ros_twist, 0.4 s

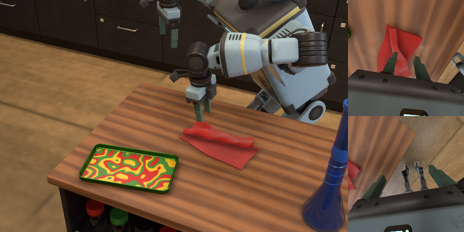R 460 20 205, 0 0 -100, 0 -100 0, 110. L 459 348 86, -13 0 -99, -79 -61 11, 42. Camera 965 1403 891, -29 -76 -57, -94 35 1

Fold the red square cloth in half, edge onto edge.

right_twist: {linear: {x: 0.000, y: 0.000, z: 0.000}, angular: {x: 0.00, y: 0.00, z: 0.00}}
right_gripper: {position: 0.110}
left_twist: {linear: {x: -0.242, y: -0.009, z: -0.036}, angular: {x: 0.42, y: -0.07, z: 0.16}}
left_gripper: {position: 0.042}
